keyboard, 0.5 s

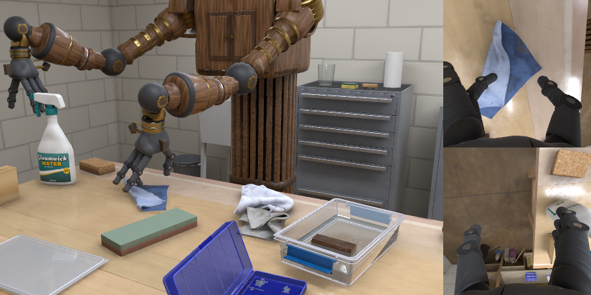R -616 222 1420, 0 100 0, 86 0 -51, 126, tips 0 -75 145, 23 74 147, 0 74 147, -23 74 147. L -193 387 1199, -8 97 24, 72 -11 68, 72, tips 0 47 145, 23 -102 130, 0 -43 147, -23 -102 130. Camera 436, 0 25 97, 100 1 0

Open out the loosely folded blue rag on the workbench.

L> f2 s7 k1 q19 j4
